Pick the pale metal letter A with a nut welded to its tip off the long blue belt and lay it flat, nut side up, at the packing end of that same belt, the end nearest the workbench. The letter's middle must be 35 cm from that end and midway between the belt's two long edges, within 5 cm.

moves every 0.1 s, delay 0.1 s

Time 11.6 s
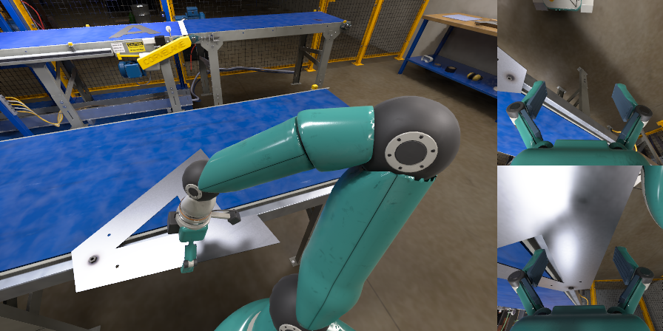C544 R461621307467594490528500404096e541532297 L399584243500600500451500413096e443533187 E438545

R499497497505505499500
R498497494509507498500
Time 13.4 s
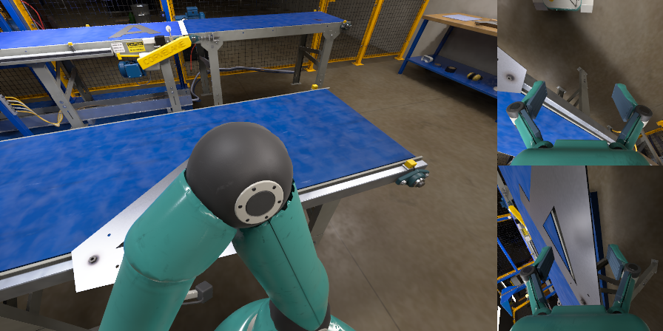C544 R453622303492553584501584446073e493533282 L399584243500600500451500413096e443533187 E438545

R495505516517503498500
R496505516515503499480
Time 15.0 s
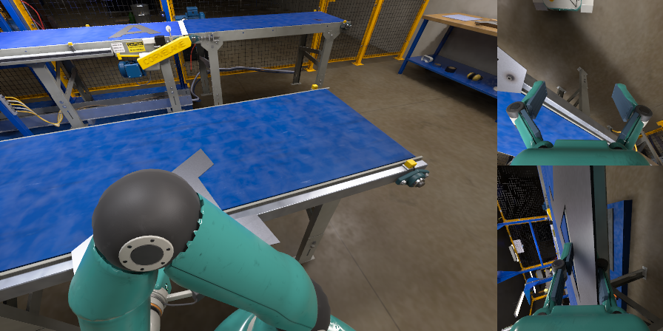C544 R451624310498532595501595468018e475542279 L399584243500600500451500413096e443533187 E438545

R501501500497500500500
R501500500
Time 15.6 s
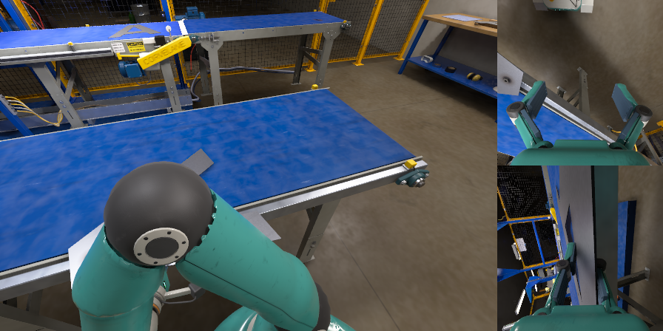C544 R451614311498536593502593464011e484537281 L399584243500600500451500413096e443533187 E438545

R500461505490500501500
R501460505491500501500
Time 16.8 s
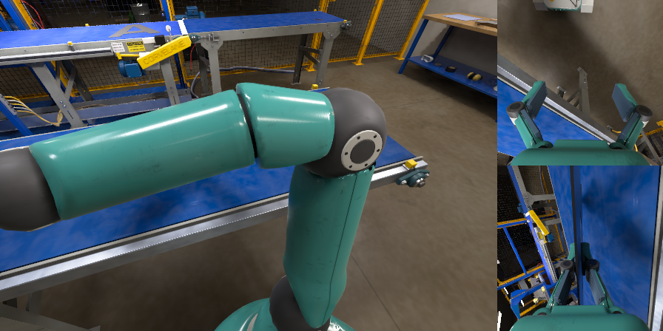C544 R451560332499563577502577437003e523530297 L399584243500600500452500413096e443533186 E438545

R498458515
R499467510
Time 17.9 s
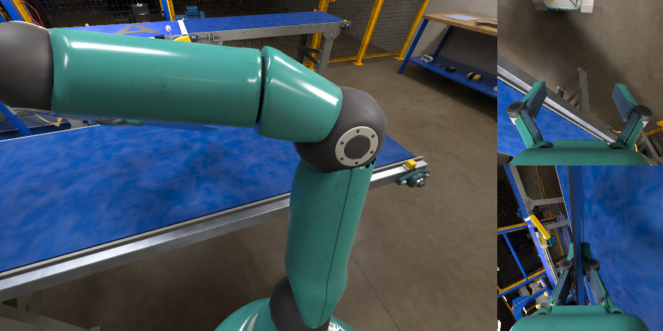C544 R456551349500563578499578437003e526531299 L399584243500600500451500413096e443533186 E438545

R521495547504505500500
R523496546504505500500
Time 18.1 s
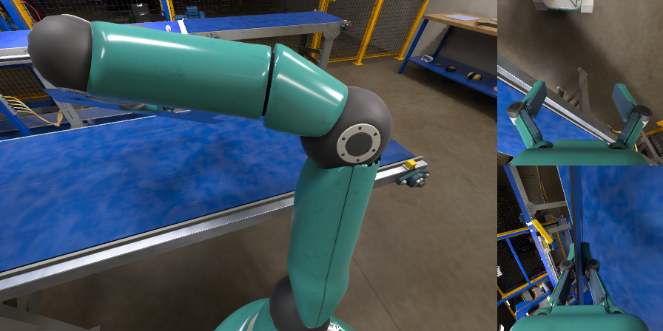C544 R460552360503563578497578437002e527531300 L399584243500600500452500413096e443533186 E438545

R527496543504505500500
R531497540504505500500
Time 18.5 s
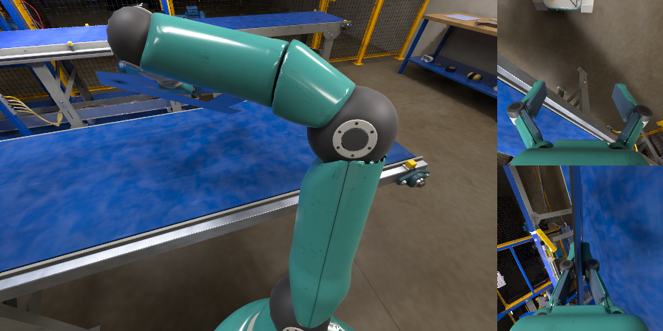C544 R472554379508563577493578437002e531532301 L399584243500600500451500413096e443533186 E438545

R539494534504505499500
R541493531504505499500
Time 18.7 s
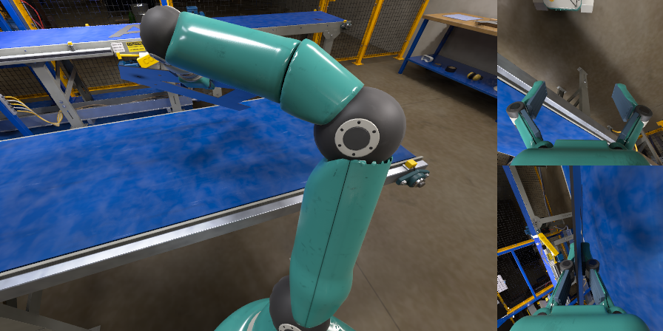C544 R480554387510563577492578437002e532532301 L399584243500600500451500413096e443533186 E438545

R542493530504504500500
R543493529504504500500
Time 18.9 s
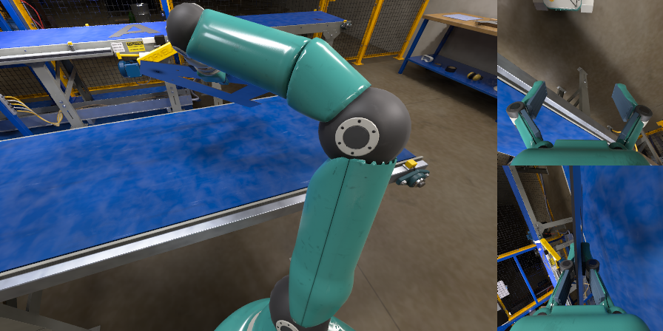C544 R489555395512563577490578438002e534532301 L399584243500600500452500413096e443533186 E438545

R545492529504504499500
R546492528504504499500
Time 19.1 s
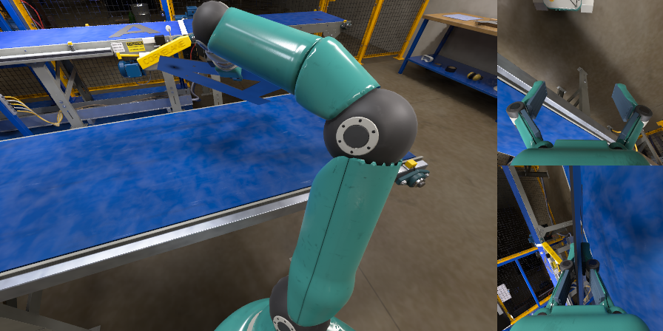C544 R499555401513563576489577438002e534532301 L399584243500600500451500413096e443533186 E438545

R547492526504504499500
R547492525504504499500
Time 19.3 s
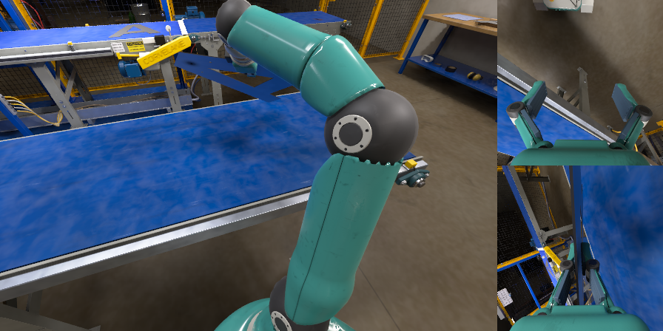C544 R509555408515563576487577438002e534533302 L399584243500600500452500413096e443533186 E438545

R547492525504504499500
R547493526505504499500
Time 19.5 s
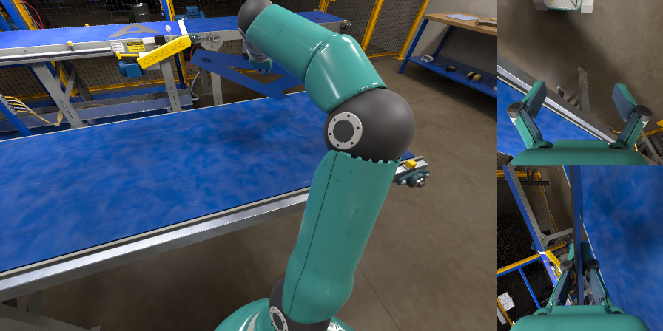C544 R519555413516563576486577438002e534533304 L399584243500600500451500413096e443533186 E438545

R547493526505504499500
R548492525504504498500
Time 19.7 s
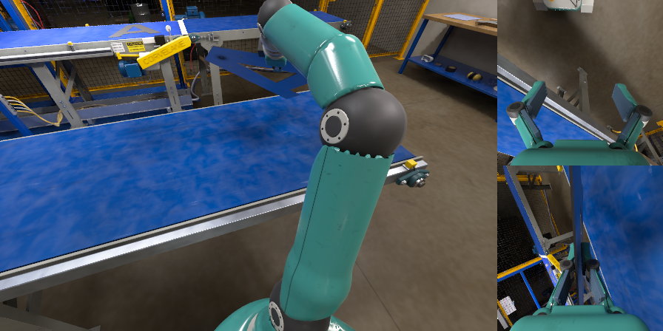C544 R531556421518563575485577438002e534535307 L399584243500600500451500413096e443533186 E438545

R547491524504504498500
R544493523505504499500
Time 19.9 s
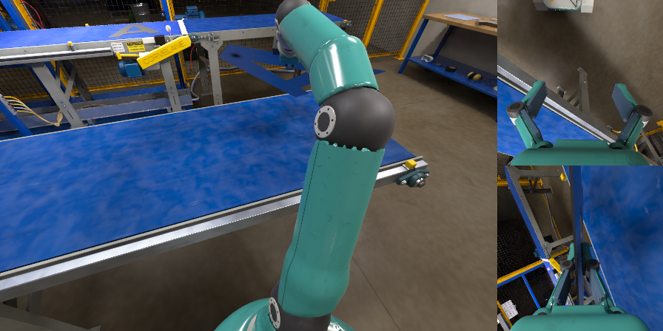C544 R542557426519564574484577438002e534538313 L399584243500600500451500413096e443533186 E438545

R538496520505504499500
R524502512
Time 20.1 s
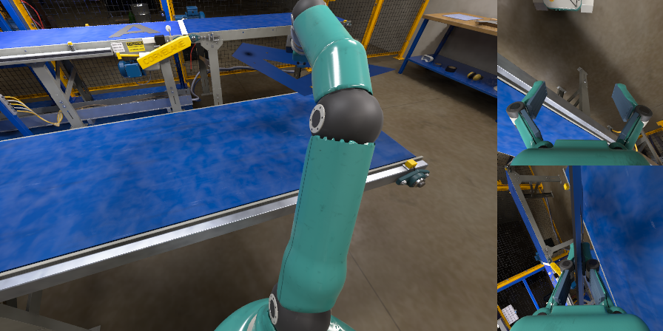C544 R548558429520564574483577439002e535541318 L399584243500600500451500413096e443533186 E438545

R510507504
R501502500
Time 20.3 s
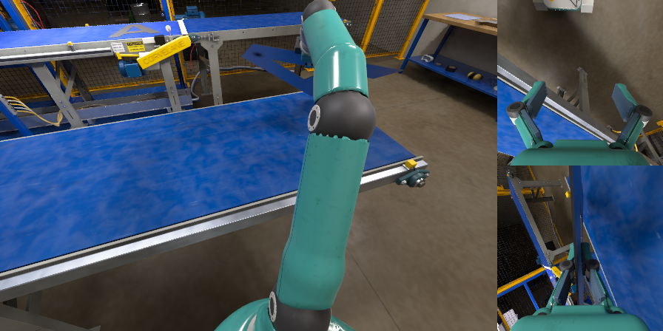C544 R553562432523564574482577439002e535541319 L399584243500600500452500413096e443533186 E438545

R500493498505500500500
hold
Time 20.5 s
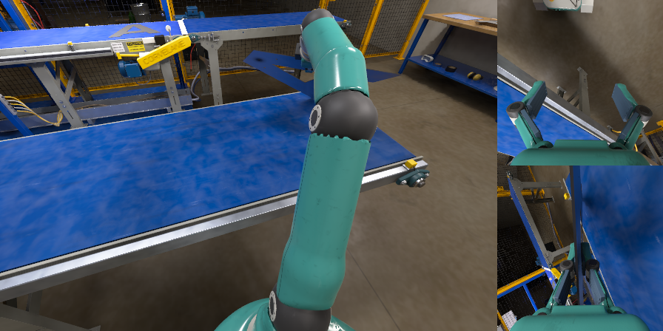C544 R552563432522563574482578439002e535541318 L399584243500600500452500413096e443533186 E438545

R501491499505500499500
R500491499
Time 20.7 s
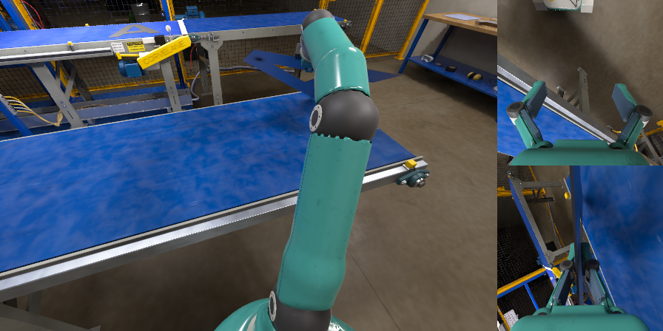C544 R553563432522563574482578440002e535541318 L399584243500600500451500413096e443533186 E438545

R500492498505500499500
R500492498505500499500
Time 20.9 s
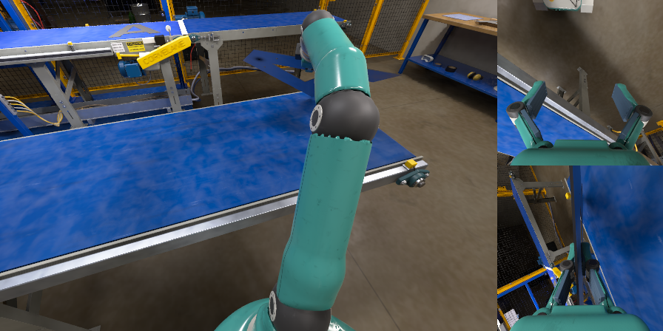C544 R552562432522562575482578440002e535540317 L399584243500600500451500413096e443533186 E438545

R501492498505500499500
hold
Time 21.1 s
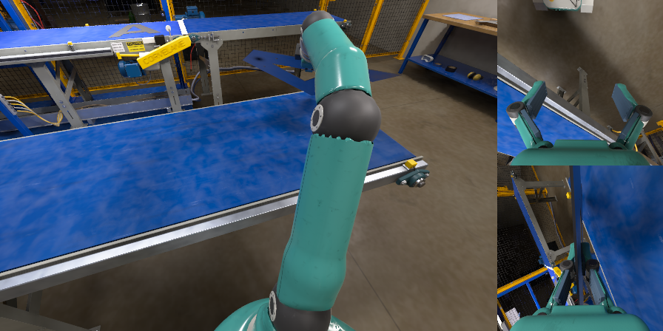C544 R552562432522561576483579441002e535540317 L399584243500600500451500413096e443533186 E438545

hold
hold
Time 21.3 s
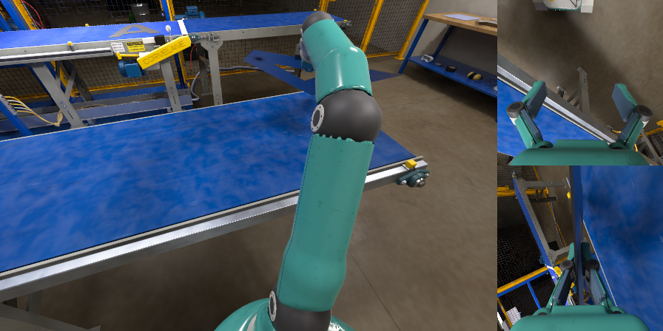C544 R553562432522561576483579442002e535540317 L399584243500600500451500413096e443533186 E438545

hold
R500492499
R501491499
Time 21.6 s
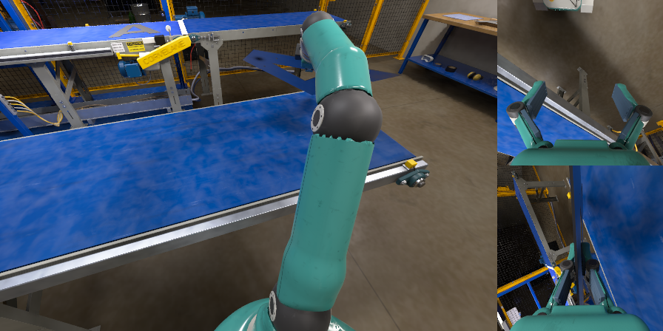C544 R552562432522561576483579442002e535540317 L399584243500600500451500413096e443533186 E438545

R501491498
hold
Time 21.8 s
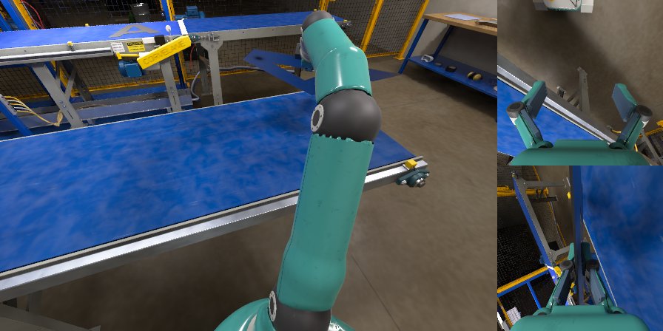C544 R553562432522561576483579442002e535540317 L399584243500600500451500413096e443533186 E438545

hold
R500492499504500499500
R499495498504500498500
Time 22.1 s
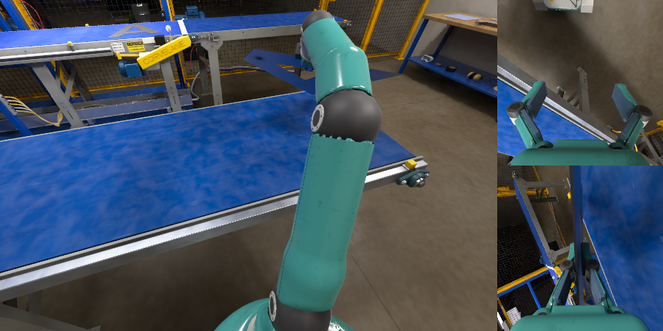C544 R553562432522561576483579442002e535540317 L399584243500600500451500413096e443533186 E438545

R496503493505499494500
R491512489507498491500
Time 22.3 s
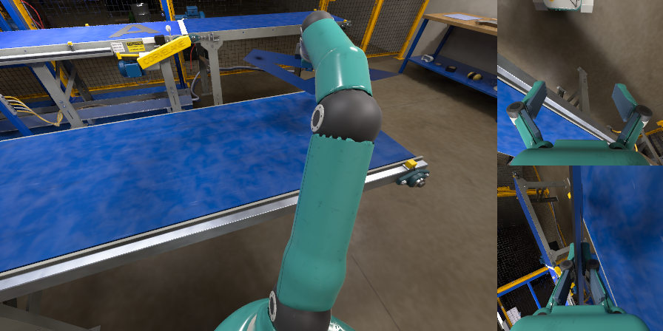C544 R552563431524560576484580442002e535539315 L399584243500600500451500413096e443533186 E438545

R487519485507496489500
R485522484507495489500
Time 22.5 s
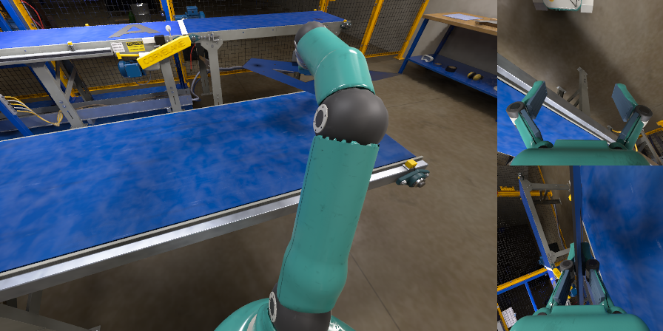C544 R549569428528555579493583445002e535536310 L399584243500600500452500413096e443533186 E438545

R489523485507495489500
R493523486508496490500
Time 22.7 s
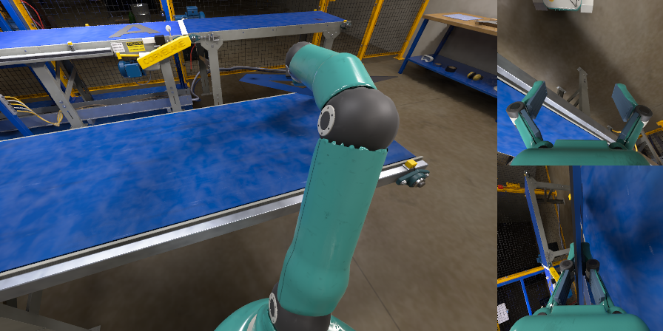C544 R546576425530550581502585447002e535535307 L399584243500600500452500413096e443533186 E438545

R496522487509497492500
R498521487509498494500
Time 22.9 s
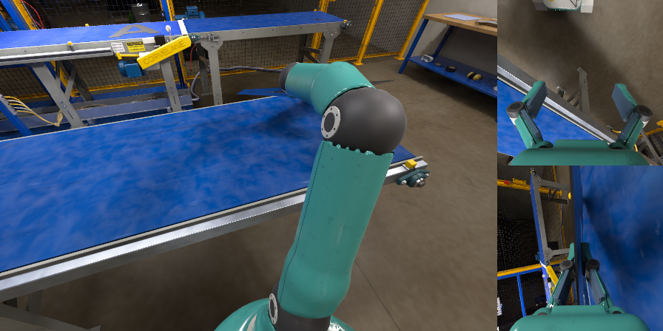C544 R545583422532544584508587451002e535534305 L399584243500600500452500413096e443533186 E438545

R500522487509498494500
R501524488510498494500
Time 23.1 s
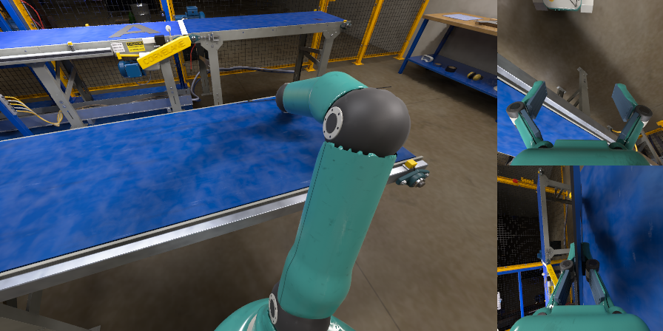C544 R545587420532540586512588455002e536534305 L399584243500600500451500413096e443533186 E438545

R500525488509498494500
R500526489505498495514
